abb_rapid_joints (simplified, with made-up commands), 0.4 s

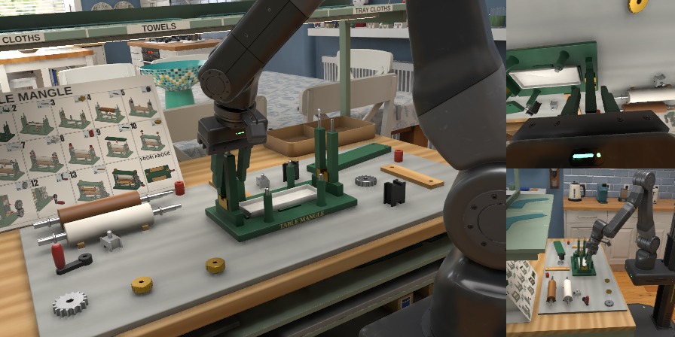R joints -30 24 107 -17 34 44, 496 140 898, 32 0 -95, 0 100 0, 38. Torso joints 376. Base. Camera -240 480 1184, 84 -44 -32, -49 -87 -7
MoveAbsJ [-30.3,24.4,106.5,-17.4,33.9,43.7], v10, fine, tool0;
g_MoveTo 38.3;
Set_torso [376.3];
Set_base [0.0,0.0,0.0];

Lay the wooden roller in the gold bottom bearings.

MoveAbsJ [-30.5,23.3,106.1,-16.8,35.3,43.1], v20, fine, tool0;
Set_base [0.0,-0.2,0.0];
